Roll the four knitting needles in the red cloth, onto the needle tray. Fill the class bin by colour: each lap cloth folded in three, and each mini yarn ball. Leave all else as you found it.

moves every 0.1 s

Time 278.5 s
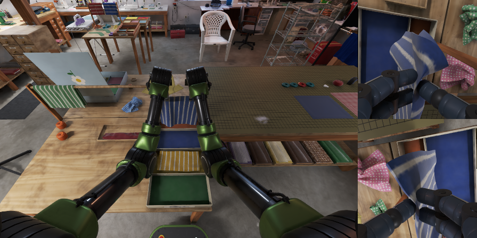C548 R516630407501597522493522403000t500490643i512507645m488507645e531630309 L478630406498597523493477597000t500508644i512492646m488492645e459630309 E500548

hold
hold
hold
hold
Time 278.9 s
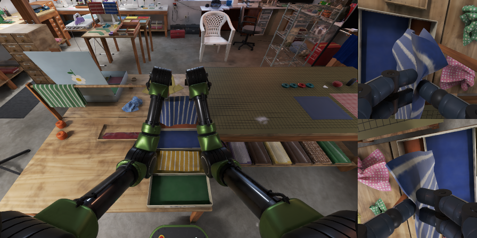C548 R518630407502597522494523403000t500490643i512507645m488507645e536630309 L479630406499597523493477597000t500508644i512492646m488492645e463630308 E500548

hold
hold
hold
hold
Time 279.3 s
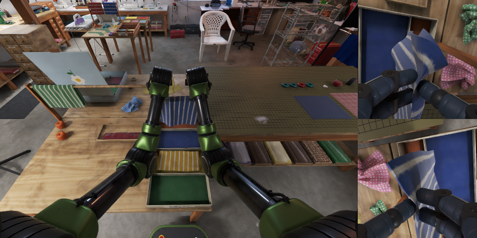C548 R517630407501597522494523403000t500490643i512507645m488507645e534630309 L479630406499597523493477597000t500508644i512492646m488492645e462630308 E500548

hold
hold
hold
hold
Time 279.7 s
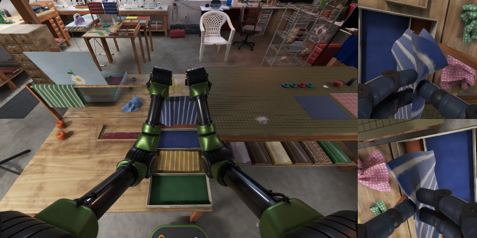C548 R518630407502597522494522403000t500490643i512507645m488507645e535630309 L479630406499597523493477597000t500508644i512492646m488492645e462630308 E500548

hold
hold
hold
hold
R500506499 L500506499
